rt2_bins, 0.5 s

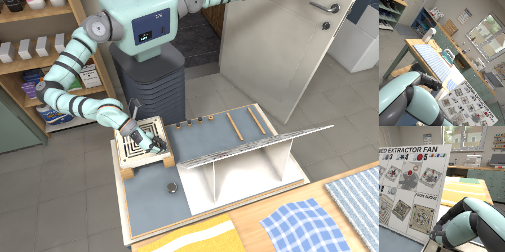R 608 -256 985, 23 67 -70, 96 -28 5, 3, tips 14 29 104, 13 51 105, 5 38 52. L 466 415 1278, 31 -95 -10, -86 -32 40, 81, tips 13 10 103, 18 -89 104, 3 -89 105. Base. Camera 984 -410 1630, -49 34 -80, 58 82 -1

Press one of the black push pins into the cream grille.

0 128 128 116 128 128 128 255 127 128 128 128 128 128 128 128 128 128 128 128 128 128 128 0 128 128 128 128 128 128 128 128 128 128 128 128
